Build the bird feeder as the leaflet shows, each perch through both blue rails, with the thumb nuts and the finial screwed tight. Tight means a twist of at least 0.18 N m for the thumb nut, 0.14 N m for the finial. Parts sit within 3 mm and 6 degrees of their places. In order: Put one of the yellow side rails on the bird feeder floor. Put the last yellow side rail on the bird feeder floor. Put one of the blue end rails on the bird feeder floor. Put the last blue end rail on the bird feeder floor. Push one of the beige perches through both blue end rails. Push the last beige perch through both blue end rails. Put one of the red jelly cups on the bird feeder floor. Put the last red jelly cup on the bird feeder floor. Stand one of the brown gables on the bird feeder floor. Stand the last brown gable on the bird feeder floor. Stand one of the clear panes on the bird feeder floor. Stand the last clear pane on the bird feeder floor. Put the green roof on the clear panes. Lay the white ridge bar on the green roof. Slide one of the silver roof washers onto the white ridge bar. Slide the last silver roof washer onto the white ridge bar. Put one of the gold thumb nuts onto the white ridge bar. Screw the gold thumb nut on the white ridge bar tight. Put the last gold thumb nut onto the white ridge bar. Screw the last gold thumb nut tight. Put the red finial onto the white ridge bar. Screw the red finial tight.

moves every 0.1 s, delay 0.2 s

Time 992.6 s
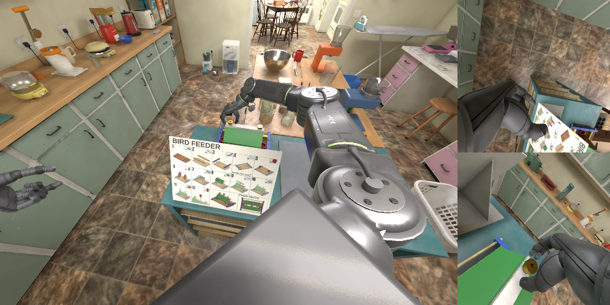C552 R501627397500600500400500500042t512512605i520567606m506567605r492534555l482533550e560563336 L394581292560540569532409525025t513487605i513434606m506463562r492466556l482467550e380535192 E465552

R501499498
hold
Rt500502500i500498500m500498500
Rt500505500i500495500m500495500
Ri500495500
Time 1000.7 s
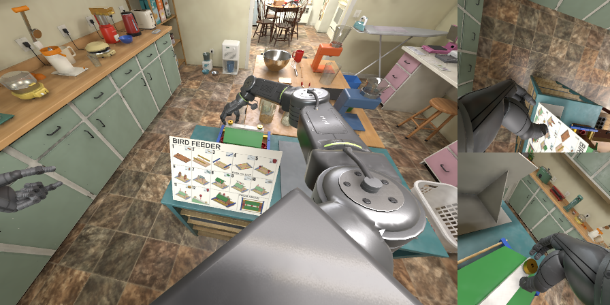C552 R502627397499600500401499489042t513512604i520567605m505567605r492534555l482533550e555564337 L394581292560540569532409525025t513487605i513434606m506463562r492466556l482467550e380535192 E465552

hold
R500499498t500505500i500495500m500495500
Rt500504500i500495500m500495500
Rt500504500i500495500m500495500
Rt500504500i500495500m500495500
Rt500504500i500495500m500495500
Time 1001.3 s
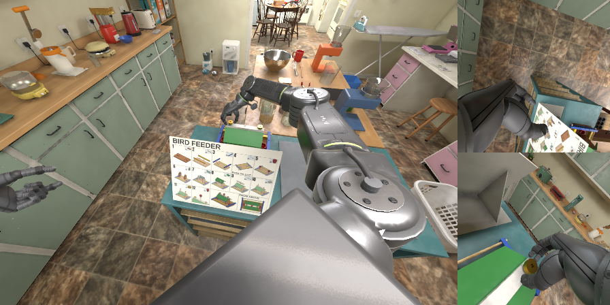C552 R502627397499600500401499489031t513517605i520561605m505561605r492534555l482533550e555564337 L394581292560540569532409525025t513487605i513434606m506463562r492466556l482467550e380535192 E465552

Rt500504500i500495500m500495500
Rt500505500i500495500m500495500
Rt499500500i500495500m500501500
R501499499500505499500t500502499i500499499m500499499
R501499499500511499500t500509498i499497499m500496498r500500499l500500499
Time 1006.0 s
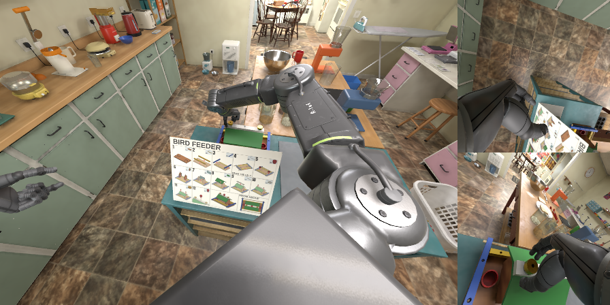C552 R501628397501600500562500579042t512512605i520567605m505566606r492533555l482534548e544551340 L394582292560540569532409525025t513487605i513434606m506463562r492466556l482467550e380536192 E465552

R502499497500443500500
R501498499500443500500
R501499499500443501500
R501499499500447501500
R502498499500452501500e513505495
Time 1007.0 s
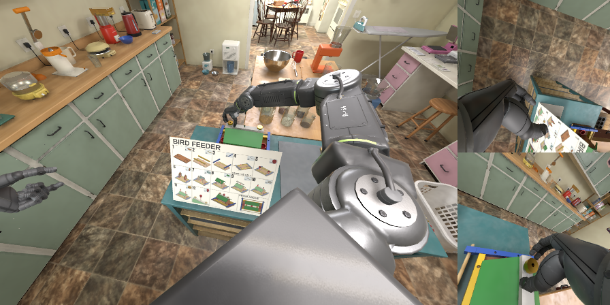C552 R502628397502600499423502564042t512512605i520567605m506566606r492533555l482533550e568553335 L394582292560540569532409525025t513487605i513434606m506463562r492466556l482467550e380536192 E465552

R500498498500453502500
R499499497500462502500
R500499497500477501500
hold
R501499498501497500500
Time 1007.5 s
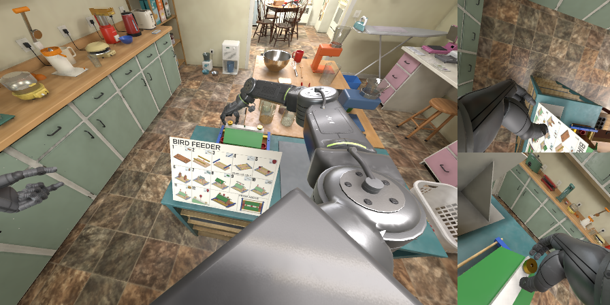C552 R502628397500600500400500499042t512512605i520567605m506566606r492533555l482533550e558563337 L394582292560540569532409525025t513487605i513434606m506463562r492466556l482467550e380536192 E465552

hold
hold
Rt500502500i500498500m500497500
Rt500505500i500495500m500494500
R500499499i500495500
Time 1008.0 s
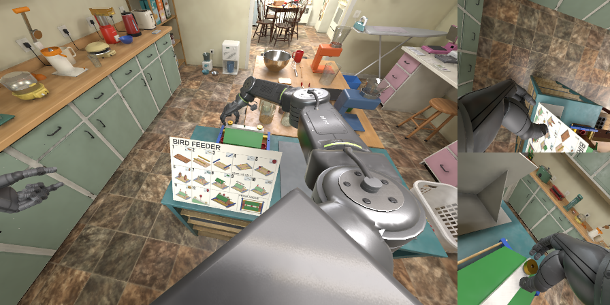C552 R502628396499600500401499489042t512512605i520567605m506566606r492533555l482533550e555564337 L394582292560540569532409525025t513487605i513434606m506463562r492466556l482467550e380536192 E465552

Rt500505500i500495500m500494500
Rt500505500i500494500m500494500
Rt500505500i500494500m500494500
Rt500505500i500494500m500494500
Rt500505500i500494500m500494500
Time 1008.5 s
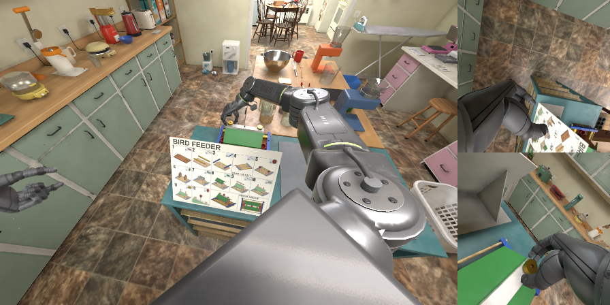C552 R502628397500600500401500489029t513518605i520560606m506558606r492533555l482533550e555564337 L394582292560540569532409525025t513487605i513434606m506463562r492466556l482467550e380536192 E465552

Rt500503500i500494500m500499500
Rt500500499i500494500
Rt500504499i500498499m499496498
R501499499500506500500t501510498i499497499m499493498l501500499
R501499499500513500500t501515497i499496498m499492497r500500497l501500498
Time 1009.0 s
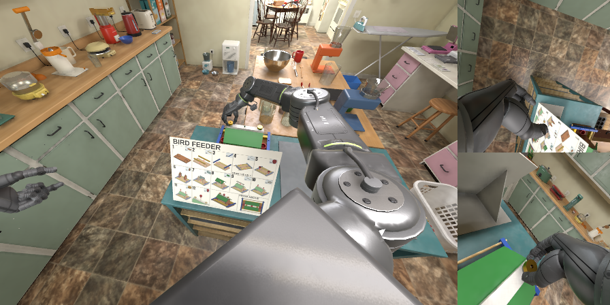C552 R502628397500600500401500489020t513521605i520552606m506555606r492533555l482533550e555564337 L394582292560540569532409525025t513487605i513434606m506463562r492466556l482467550e380536192 E465552

R501499499500524500500
R501499499500532500500i499494498l501500498
R501499499500538500500t501514496m500492497r500500498l501500498
R500499498500540500500t501515496i499493498m500491497r500500498e520481496
R500499498500540500500t501517495m500490496r500500498l500500498
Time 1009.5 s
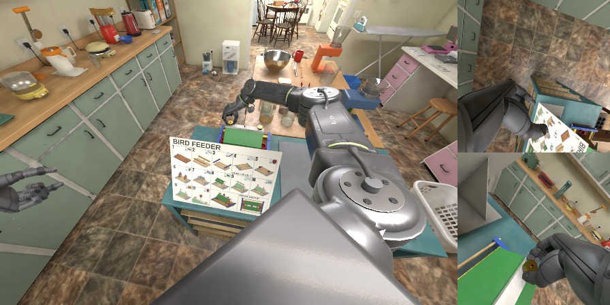C552 R502628397500600500401500514018t513522605i520552605m505554606r492533552l483533548e563562336 L394582292560540569532409525025t513487605i513434606m506463562r492466556l482467550e380536192 E465552

R499499498500540501500r500500498l500500498
R499499498500540501500r500500498
R499499498500540501500l500501498
R499499499500540501500
R500499500501540500500t503516495r499501499
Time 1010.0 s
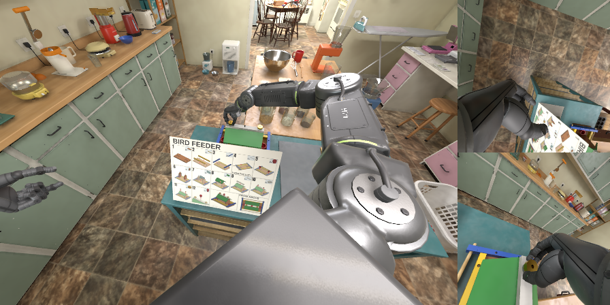C552 R502628397501600500427501568017t512523605i520551605m505554606r492533550l483533545e569553335 L394582292560540569532409525025t513487605i513434606m506463562r492466556l482467550e380536192 E465552

R500499500501540500500e484501506
R500499500501541500500
R500500500500541500500
R500500500500541499500t503516495r500501499l500501499
R500500499500541499500e468504508
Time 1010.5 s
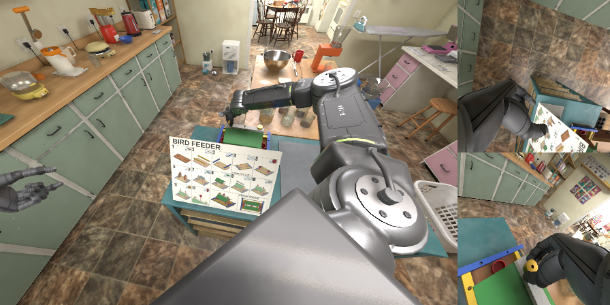C552 R501628397500600500479500598017t512523604i520551605m505554606r492534548l482534544e565552336 L394581292560540569532409525025t513487605i513434606m506463562r492466556l482467550e380536192 E465552

R500500499500541499500
R500500499500541499500
R500500499499540499500e460500505
R500500498499535499500e460495504
R500500498500527499500e466493502
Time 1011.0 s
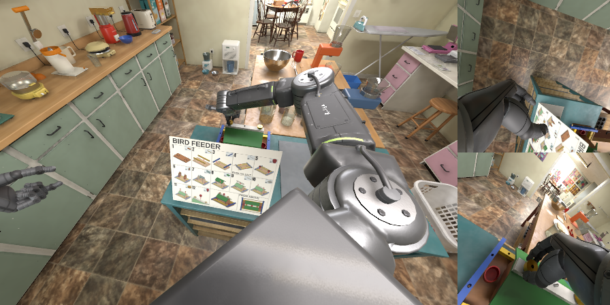C552 R501627397500600501539500592017t512523604i520551605m505554606r492535547l482535543e553553339 L394581292560540569532409525025t513487605i513434606m506463562r492466556l482467550e380535192 E465552

R500500498500517500500
hold
R500500498499503500500
hold
hold
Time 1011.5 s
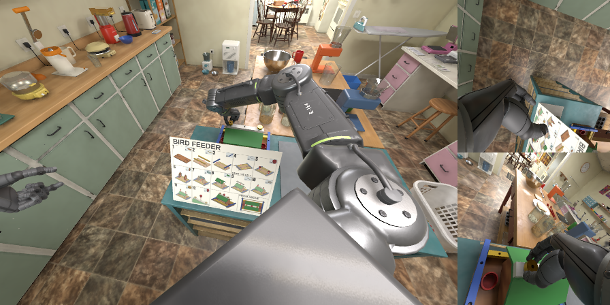C552 R501628398500600501570500572017t512523604i520551605m505554606r492535547l482535543e542552340 L394582292560540569532409525025t513487605i513434606m506463562r492466556l482467550e380536192 E465552

Rt503513497m500492497r500501500
Rt501505499i499498499m500497499
Rt500499500i500501500m500501500r500499500
Rt500499500i500501500r500499500
R500500498t500498500i500501500m500501500
Rt500497500i500502500m500502500
Rt500495500i500506500m500505500r500500501l500500501
Rt500490500i500514500m500511499l500499501
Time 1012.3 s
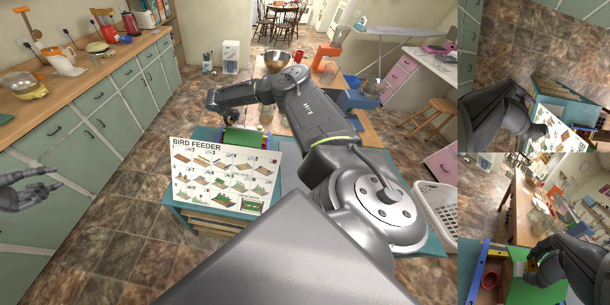C552 R501628397500600500570500571021t512521604i521554605m506557606r492534547l482535543e541552340 L394582292560540569532409525025t513487605i513434606m506463562r492466556l482467550e380536192 E465552

Rt501492500r500499505l500499504
Ri499508500m500506499r500499504l500499503
Ri499502500l500499505
Rm500499500r500500502
R501499499500499500500l501500503
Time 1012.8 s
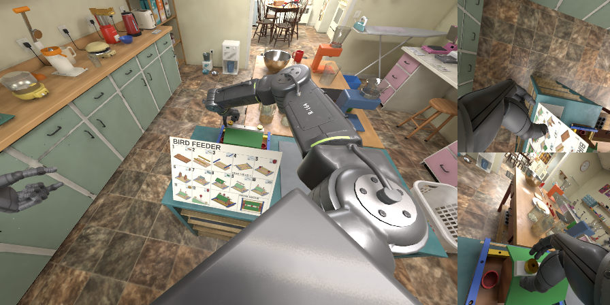C552 R501628397500600500570500571043t513512604i520567606m506567605r492533552l482533546e541552340 L394582292560540569532409525025t513487605i513434606m506463562r492466556l482467550e380536192 E465552

R501499499500491500500r500500502
R501499499500481500500r500500502
R501499499500466500500l500500501e527493499
R502499498500454500500
R502499497500446501500r500500501
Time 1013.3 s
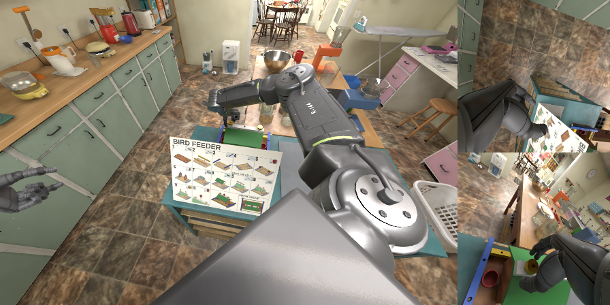C552 R501628397500600500559500580043t513511604i520567606m506566605r492533554l483533550e544552340 L394582292560540569532409525025t513487605i513434606m506463562r492466556l482467550e380536192 E465552

R502499497500444501500
R501499498500443501500
R501499499500443501500
R501499499500446501500e523505493
R502499499500451501500
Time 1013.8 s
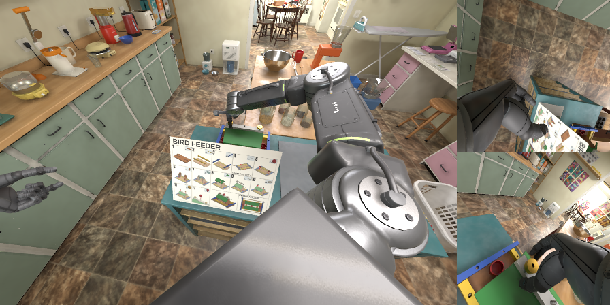C552 R501628397501600499482501598043t513511604i520567606m506566605r492533555l482533550e561550337 L394582292560540569532409525025t513487605i513434606m506463562r492466556l482467550e380536192 E465552

R502499499501455501500
R501498500501456501500
R501498501501456501500e499527498
R501498500500453502500
R501499499499448502500
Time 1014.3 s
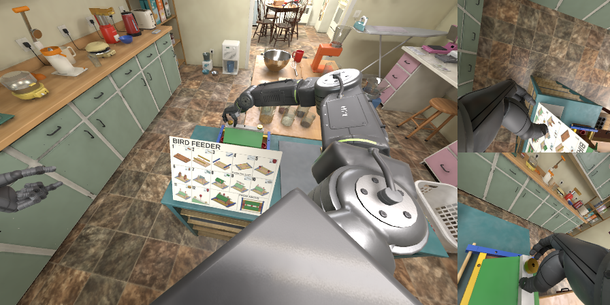C552 R502628397502600500421502561043t513511604i520567606m506566605r492533555l482533550e568552335 L394581292560540569532409525025t513487605i513434606m506463562r492466556l482467550e380536192 E465552

R500500498500451502500
R499499498500459502500
R500499498500474501500
R500499498500487500500
hold
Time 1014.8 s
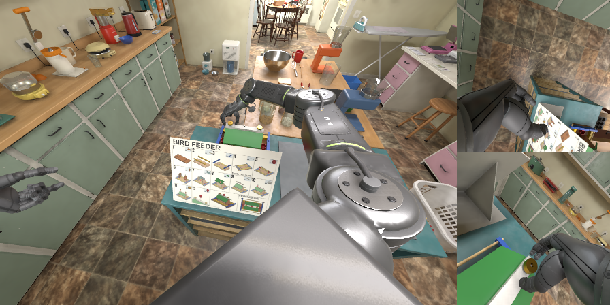C552 R502629397500600500400500496043t513511604i520567606m506566605r492533555l482533550e558564336 L394582292560540569532409525025t513487605i513434606m506463562r492466556l482467550e380536192 E465552

R501499498
hold
Rt500504500i500496500m500496500
Rt500505500i500495500m500495500
Rt500505500i500495500m500495500
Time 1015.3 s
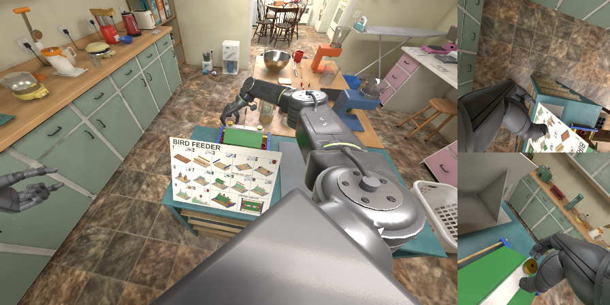C552 R502629397500600500401500489043t513512604i520567606m506566605r492533555l482533550e554565337 L394582292560540569532409525025t513487605i513434606m506463562r492466556l482467550e380536192 E465552

Rt500504500i500494500m500495500
Rt500504500i500494500m500495500
Rt500504500i500494500m500495500
Rt500504500i500494500m500495500
Rt500504500i500494500m500495500
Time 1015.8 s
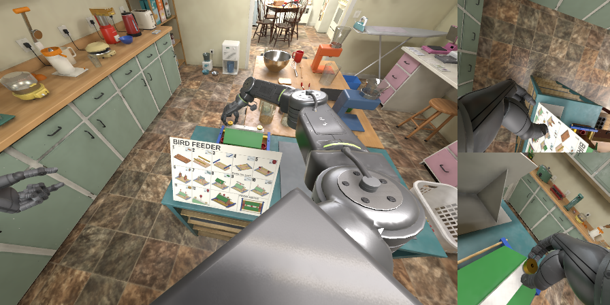C552 R502629397500600500401500489028t513518604i520558606m506558605r492533555l482533550e554565337 L394582292560540569532409525025t513487605i513434606m506463562r492466556l482467550e380536192 E465552

Rt500504500i500494500m500494500
Rt499500500i500498500m500499500
Rt500506498i500496498m500497498r500500499l500500499
Rt501513496i499494497m499495497r500500498l500500498
R501499499500502500500t501516495i499493497m499493496r500500497
R501499499500508500500t501515496m499493497l501500498
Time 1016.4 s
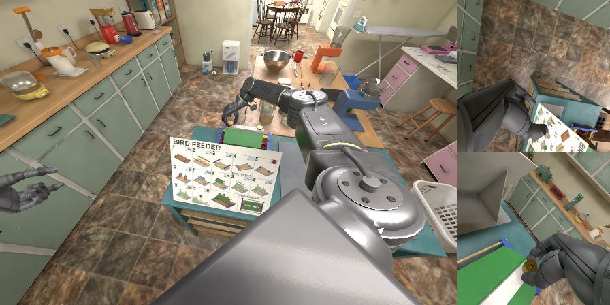C552 R502629397500600500401500489020t513521604i520553606m506554605r492533555l482533550e554565337 L394582292560540569532409525025t513487605i513434606m506463562r492466556l482467550e380536192 E465552

R500498499500516500500i499492498r500500498l501500498
R500498498501526500500r500500498e527490496
R501498499501534500500r500500498l500500498
R501498498500539500500
R500498498500540501500r500500498l500500498
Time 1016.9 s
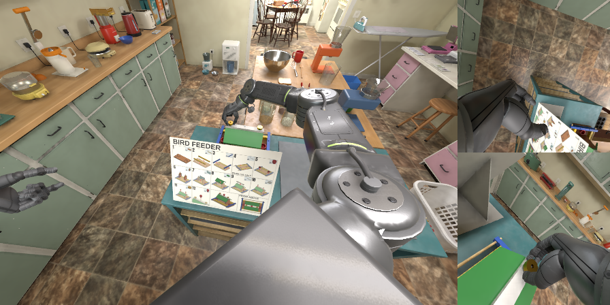C552 R502628397501600500401501512018t512522604i520551605m505553605r492533552l483533547e560563336 L394582292560540569532409525025t513487605i513434606m506463562r492466556l482467550e380535192 E465552

R499498498500540501500e511478498
R499498498501540501500
R499499497500540501500r500501498l500501498
R499499497500540501500
R500499498500540500500
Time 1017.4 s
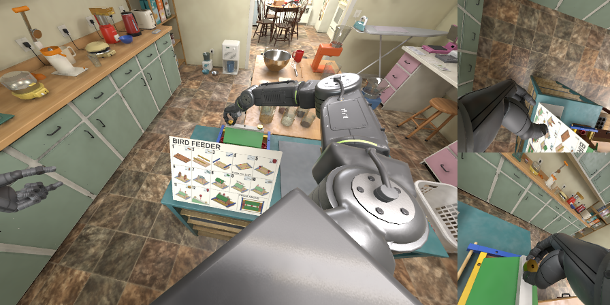C552 R502628397501600500425501567017t512522604i520551605m505554605r492533549l482533545e568554335 L394581292560540569532409525025t513487605i513434606m506463562r492466556l482467550e380535192 E465552

R500498499501540500500
R500499500501541500500t504514497r499501499l500501499
R500499501501541500500e479503507
R500499500500541500500
R500499500500541499500
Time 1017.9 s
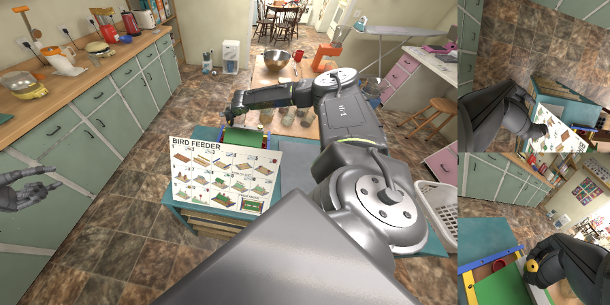C552 R501627397500600500477500597017t512522604i520551605m505554605r492535547l482535543e566552336 L394581292560540569532409525025t513487605i513434606m506463562r492466556l482467550e380535192 E465552

R501499499500541499500
R501499499500541499500e465503507
R501499499500541499500
R500499498500539499500e459497505
R500499498500533499500e461495504
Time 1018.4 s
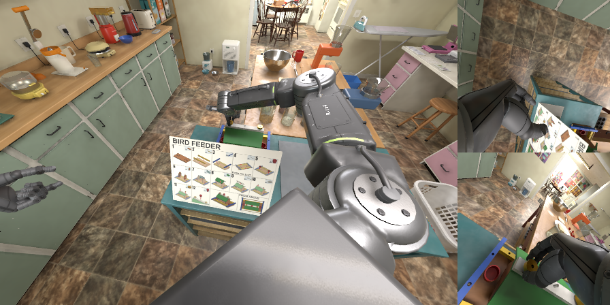C552 R502628397499600500537500593017t513523604i520551605m505554605r491535547l482535542e555553338 L394581292560540569532409525025t513487605i513434606m506463562r492466556l482467550e380536192 E465552

R500499498500524500500
R500499498499514500500
hold
hold
hold
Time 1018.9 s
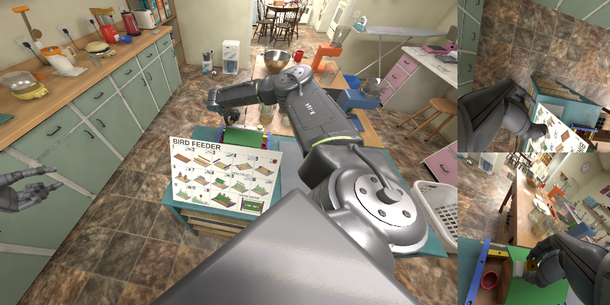C552 R502628397500600500570500572017t513523604i521551605m505554605r491535547l482535542e543552340 L394582292560540569532409525025t513487605i513434606m506463562r492466556l482467550e380536192 E465552

hold
Rt501509497i498495498m500495498r500501500
Rt500502500i500499500m500499500r500501500
Rt500499500i500501500m500501500r500499500
Rt500498500m500501500r500499500
Rt500498500i500502500m500502500
Rt500497500i500502500m500502500
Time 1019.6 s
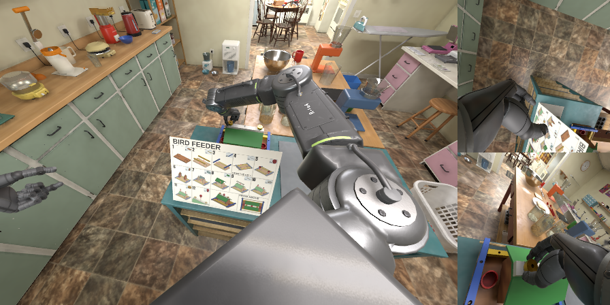C552 R501628397500600500570500571021t513522605i521554606m505556605r492535547l482535542e542552340 L394582292560540569532409525025t513487605i513434606m506463562r492466556l482467550e380536192 E465552

Rt500494500i500509500m500506500r500500501l500499501
R501499499t500491500i499514499m500510499r500499503l500499502
Rt500493500i499511500m500508500r500499506l500498505
Ri499505500l500500504
Rl500499502
Rr500500502l500500501
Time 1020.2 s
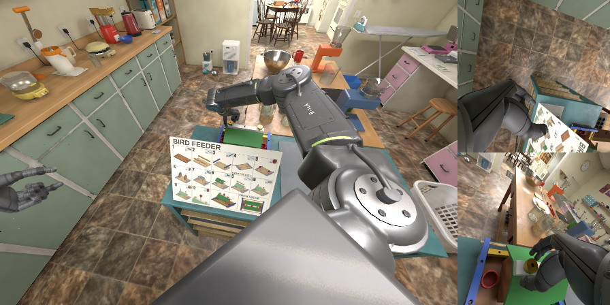C552 R501628397500600500570500571041t512513605i520567605m505566605r492533551l482533546e542552340 L394582292560540569532409525025t513487605i513434606m506463562r492466556l482467550e380536192 E465552

R501499499500497500500r500500503l501499503e499497500
R501499499500489500500r500500502l501500501
R501499499501477500500l500500501
R501500499500462500500l500500501
R501499498500451500500
R502499498500445500500
